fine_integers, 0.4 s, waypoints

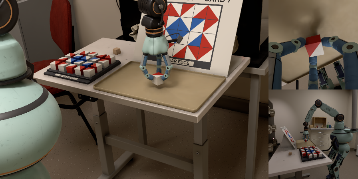R 454 -169 774, 1 0 -100, -93 -36 -1, 35, tips 0 -25 146, 23 13 146, -21 12 146. Base. Camera -538 -780 1312, 72 52 -45, 55 -83 -9
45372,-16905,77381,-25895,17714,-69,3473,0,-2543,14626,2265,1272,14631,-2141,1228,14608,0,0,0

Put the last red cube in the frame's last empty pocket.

46543,-11265,79537,-29194,11612,-65,1976,0,-2150,14489,1726,935,14411,-1642,972,14408,-20,12,3
